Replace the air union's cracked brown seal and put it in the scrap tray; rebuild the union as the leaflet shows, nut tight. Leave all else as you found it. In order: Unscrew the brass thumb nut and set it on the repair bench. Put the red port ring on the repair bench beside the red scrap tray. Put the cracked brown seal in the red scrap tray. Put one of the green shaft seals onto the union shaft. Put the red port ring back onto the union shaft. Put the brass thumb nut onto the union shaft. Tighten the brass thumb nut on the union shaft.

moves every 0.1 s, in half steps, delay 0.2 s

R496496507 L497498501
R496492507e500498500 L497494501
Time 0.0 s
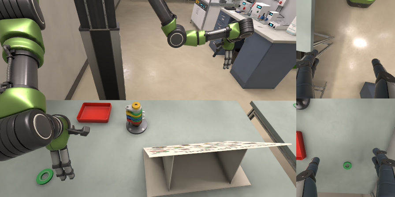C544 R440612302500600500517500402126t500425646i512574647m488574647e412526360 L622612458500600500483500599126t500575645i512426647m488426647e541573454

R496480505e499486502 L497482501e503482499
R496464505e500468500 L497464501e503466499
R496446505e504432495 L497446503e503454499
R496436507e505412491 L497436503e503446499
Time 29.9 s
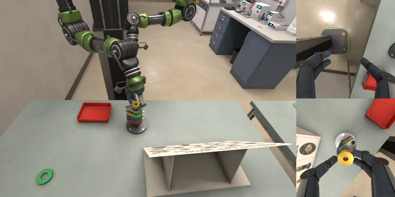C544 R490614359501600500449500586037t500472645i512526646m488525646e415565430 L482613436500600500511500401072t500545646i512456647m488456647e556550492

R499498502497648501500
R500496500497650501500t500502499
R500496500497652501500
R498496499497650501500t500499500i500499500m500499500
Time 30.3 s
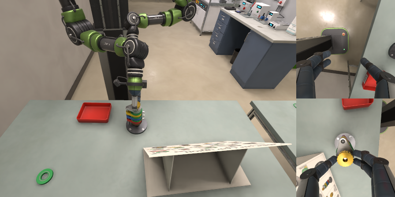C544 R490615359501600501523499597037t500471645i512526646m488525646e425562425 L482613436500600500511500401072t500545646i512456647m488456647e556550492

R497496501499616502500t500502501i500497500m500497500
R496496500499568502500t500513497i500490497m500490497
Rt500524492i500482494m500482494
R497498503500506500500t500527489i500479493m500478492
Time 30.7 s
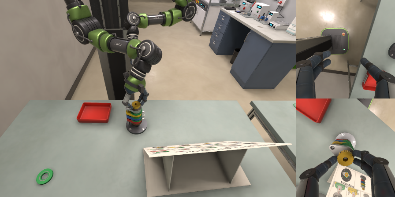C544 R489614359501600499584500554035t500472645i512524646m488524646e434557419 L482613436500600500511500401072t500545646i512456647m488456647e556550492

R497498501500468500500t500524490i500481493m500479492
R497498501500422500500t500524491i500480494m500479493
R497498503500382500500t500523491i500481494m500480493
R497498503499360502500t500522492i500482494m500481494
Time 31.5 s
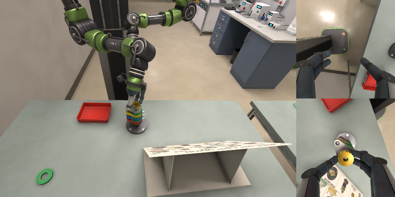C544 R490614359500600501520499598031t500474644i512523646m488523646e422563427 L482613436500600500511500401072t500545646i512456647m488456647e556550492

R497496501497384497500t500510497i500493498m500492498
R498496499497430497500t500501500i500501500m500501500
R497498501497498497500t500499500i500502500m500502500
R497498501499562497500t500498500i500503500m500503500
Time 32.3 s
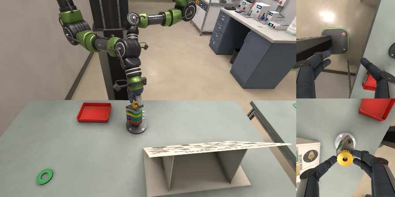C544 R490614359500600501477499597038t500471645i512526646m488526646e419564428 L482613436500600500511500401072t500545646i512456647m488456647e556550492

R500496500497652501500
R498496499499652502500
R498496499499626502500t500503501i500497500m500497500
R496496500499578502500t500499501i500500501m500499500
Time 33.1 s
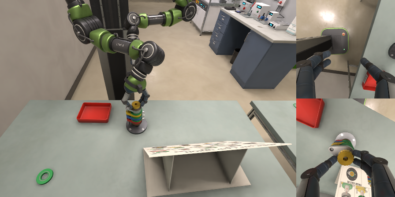C544 R489614358501600499587500549036t500472645i512525647m488524646e434557418 L482613436500600500511500401072t500545646i512456647m488456647e556550492

R499498502500388500500
R499498504498364499500
R497498503498354499500t500516495i500486496m500488496
R497498503498350499500t500518494i500485495m500486496
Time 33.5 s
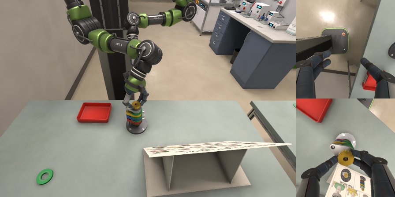C544 R490614358501600501562499579032t500474644i512523646m488522646e428560423 L482613436500600500511500401072t500545646i512456647m488456647e556550492

R497498503498350499500t500520493i500483494m500485495
R497498501496352499500
R496496500496376499500t500511497i500491498m500492498
R496496500497420497500t500501500i500499500m500499500
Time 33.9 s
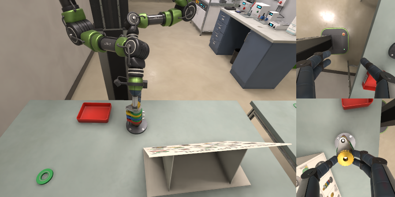C544 R490614359499600501482498598031t500474644i512523646m488522646e418564429 L482613436500600500511500401072t500545646i512456647m488456647e556550492

R496498500497482497500t500499500i500501500m500501500
R496498500499550497500t500498500i500503500m500503500
R497500501501600498500t500498500
R500500500501632498500
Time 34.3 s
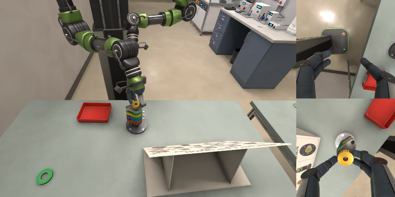C544 R490614359500600500446500584035t500472645i512524646m488524646e415565430 L482613436500600500511500401072t500545646i512456647m488456647e556550492

R500498500498644499500
R500498500497650501500
R500496500497652501500
R500496500499652502500t500501500i500502500m500502500
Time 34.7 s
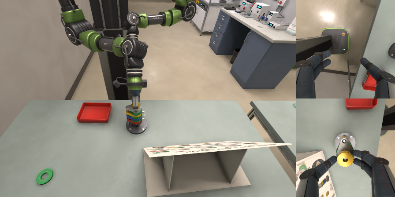C544 R490614359501600501504499600038t500470645i512526646m488525646e420563428 L482613436500600500511500401072t500545646i512456647m488456647e556550492

R498496499499634502500t500503501i500496500m500497501
R496496500501588503500
Rt500500501i500499500m500499500
Rt500510497i500493498m500494498
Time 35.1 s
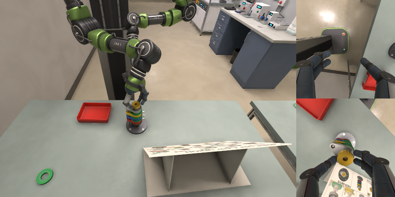C544 R490614358501600499582500557037t500472645i512525646m488525647e434557419 L482613436500600500511500401072t500545646i512456647m488456647e556550492

R497498503500486500500t500521492i500485495m500485495
R499498504500440500500t500523491i500482494m500483494
R499496504500396500500i500481494m500482494
R499496504500366500500t500520493i500483495m500484495
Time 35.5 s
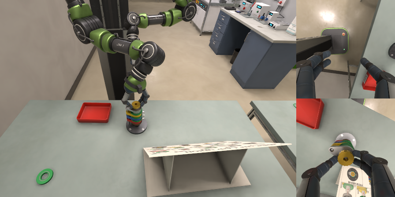C544 R489614358500600500587500549032t500474645i512524646m488523646e434557418 L482613436500600500511500401072t500545646i512456647m488456647e556550492

R497496503498352499500i500483495m500484495
R497496503498348499500
R497496503496348499500t500519493i500484495m500485495
R497496503496350499500t500519494
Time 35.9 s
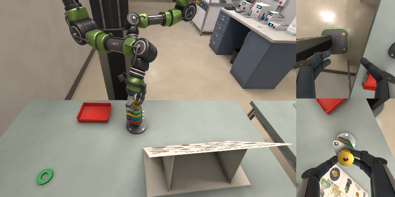C544 R490614358500600501529499596031t500475644i512523646m488522646e423563426 L482613436500600500511500401072t500545646i512456647m488456647e556550492

R495496502496368499500t500513496i500490497m500491497
R496496500497410497500t500503499i500498499m500498499
R497496501497468497500t500499500i500501500m500501500
R497498501499536497500t500498500i500503500m500503500
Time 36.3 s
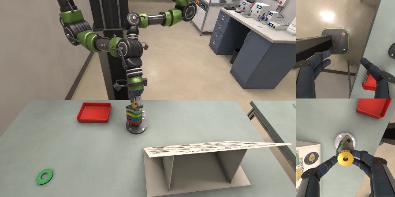C544 R490614359499600501451499587032t500474644i512523646m488522646e415565430 L482613436500600500511500401072t500545646i512456647m488456647e556550492

R497498501500590500500t500498500i500503500m500503500
R497498501500626500500i500502500
R498498499498642499500
R500498500496650500500
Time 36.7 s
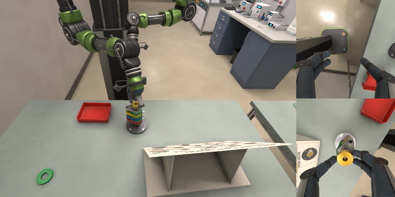C544 R490614359500600501470499595038t500470645i512526646m488525646e418564429 L482613436500600500511500401072t500545646i512456647m488456647e556550492

R500498500497652501500
R500496500497652501500
R498496499499640502500t500504501i500496501m500496501
R498496499499598502500i500496500
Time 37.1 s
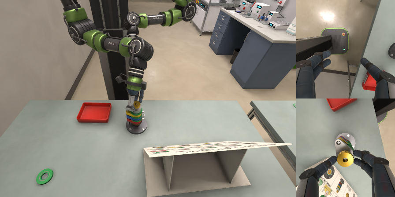C544 R490614359501600500551499586039t500470645i512526646m488526646e429560423 L482613436500600500511500401072t500545646i512456647m488456647e556550492

R496496500t500499500i500499500m500500501
Rt500506498i500495498m500496498
Rt500515495i500489496m500489496
Rt500521492i500483494m500483494
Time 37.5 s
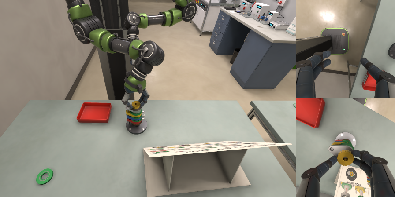C544 R489614358500600499588500548036t500472645i512525647m488525647e434557418 L482613436500600500511500401072t500545646i512456647m488456647e556550492

Rt500520492i500483494
Rt500521493i500482494m500482494
hold
Ri500481494
Ri500482494
R499494502
hold
Rt500519494i500483495m500483495
hold
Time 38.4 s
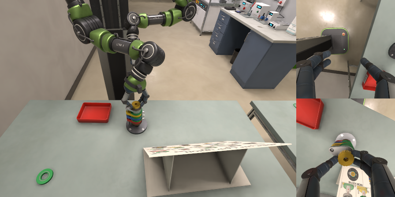C544 R489614358500600500588500548031t500475644i512523646m488523646e435557418 L482613436500600500511500401072t500545646i512456647m488456647e556550492

hold
R499494502500452500500t500519494i500485495m500485495
R499496502500406500500t500518494m500486495
R497496503500368500500i500486495
R497496503498354499500t500517495i500486496m500487496
R497496503498350499500i500487496
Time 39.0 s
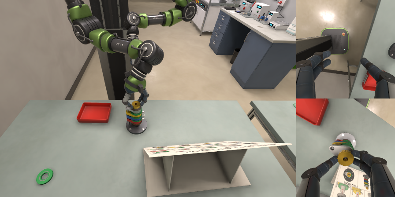C544 R490614358500600500570500572031t500474645i512523646m488522646e430560422 L482613436500600500511500401072t500545646i512456647m488456647e556550492

R499494504498348499500
R499494504498350499500
R497494501496358499500t500513496i500490497m500490497
R497494501497396497500t500505499i500496499m500496499
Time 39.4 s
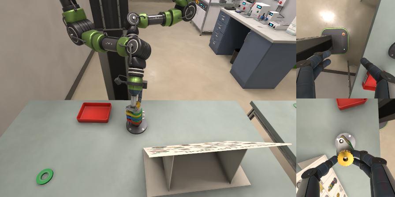C544 R490614359499600501492499600032t500474645i512522646m488522646e419564428 L482613436500600500511500401072t500545646i512456647m488456647e556550492

R497494501497448497500t500499500i500501500m500501500
R497496501499518497500t500498500i500502500m500502500
R497498501499578497500t500497500i500503500m500503500
R499500502501618498500
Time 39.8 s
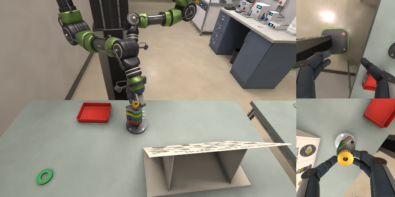C544 R490614359500600500443500582034t500473645i512524647m488523647e415565430 L482613436500600500511500401072t500545646i512456647m488456647e556550492

R500500500500640500500
R500498500497648501500
R498496499497652501500
R498496499497652501500i500501500m500501500
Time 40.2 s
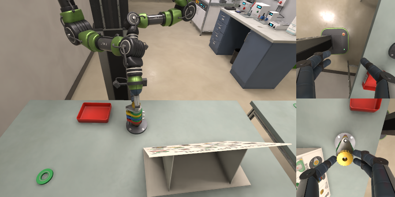C544 R490614359501600501504499600040t500470645i512526647m488526647e422563427 L482613436500600500511500401072t500545646i512456647m488456647e556550492

R497498501499648502500t500502501i500497500m500497500
R496498500499612504500t500504501i500496500m500496500
Rt500504500
Rt500502499i500499499
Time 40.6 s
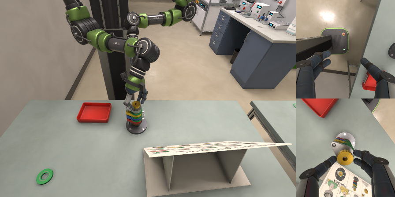C544 R490614359502600499578499563038t500470646i512525647m488525647e433558419 L482613436500600500511500401072t500545646i512456647m488456647e556550492

R497498503502504501500t500508497i500494498m500494498
R497498503502462501500t500514495i500489496m500488496
R497498501500416500500t500518494i500485496m500484495
R499498504500378500500t500514496i500488497m500488496
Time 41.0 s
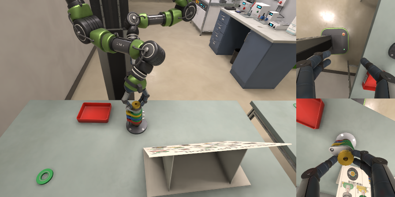C544 R489614359500600499587500549033t500473645i512524646m488523647e434557418 L482613436500600500511500401072t500545646i512456647m488456647e556550492

R499496504500360500500t500512497i500490497m500490497
R497496503498352499500t500513497i500490497m500489497
R497496503498350499500t500515495i500488496m500488496
R497496503498350499500t500517495i500487496m500487496
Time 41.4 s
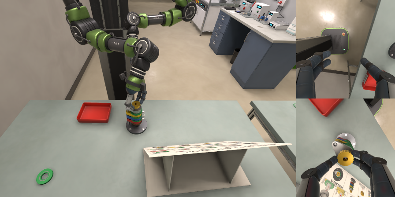C544 R490614359500600501538499592032t500473645i512522646m488522646e424562425 L482613436500600500511500401072t500545646i512456647m488456647e556550492

R497498501499354497500t500518494
R497496501497388497500
R498496499498434495500t500517495i500488496
hold
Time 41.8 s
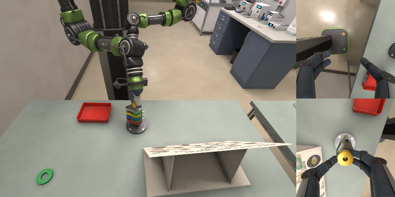C544 R490614359499600501457499590031t500474645i512522646m488522646e416565430 L482613436500600500511500401072t500545646i512456647m488456647e556550492

Rt500516495m500488496
Rt500510497i500492497m500492497
hold
Rt500511497m500491497
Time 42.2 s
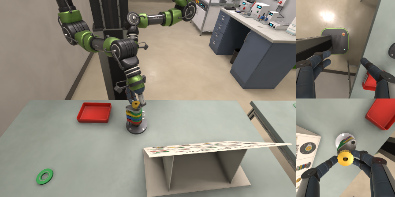C544 R490613359500600500440500580031t500474645i512522646m488522646e414565430 L482613436500600500511500401072t500545646i512456647m488456647e556550492

R497494501t500512497i500490497m500489497
R497492503t500513496i500489497
R499490502
R499490502
hold
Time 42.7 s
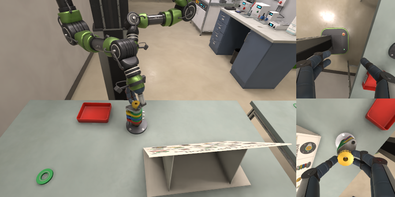C544 R490613359501600500440500580032t500474644i512523646m488523646e414565430 L482613436500600500511500401072t500545646i512456647m488456647e556550492

hold
hold
R492482499
R483470493500504500500
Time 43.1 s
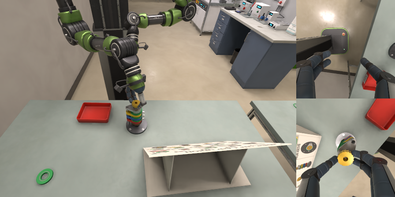C544 R490612359501600500440500580032t500474644i512523646m488523646e415565430 L482613436500600500511500401072t500545646i512456647m488456647e556550492

R465474479500510500500
R443490466500518500500t500513496i500488497m500488496
R419512450500524500500t500516495i500487496m500486495
R400526438500530500500t500518494i500485495m500484494
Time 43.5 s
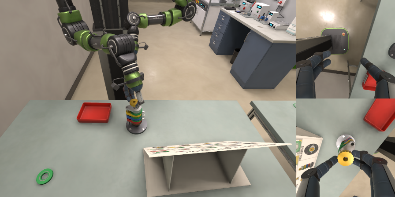C544 R487609357501600500443500582032t500474644i512523646m488523646e414565430 L482613436500600500511500401072t500545646i512456647m488456647e556550492

R388536431499534502500t500519494i500484495
R384540429499536502500m500484495
R383542427497536501500i500485495
R381542426498536499500
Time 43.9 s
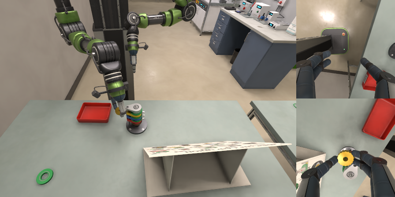C544 R471613346501600500457500590031t500474644i512522646m488522646e410565430 L482613436500600500511500401072t500545646i512456647m488456647e556550492

R384540425498536499500
R385538426500538500500
R385538426499538502500
R382538424499536502500
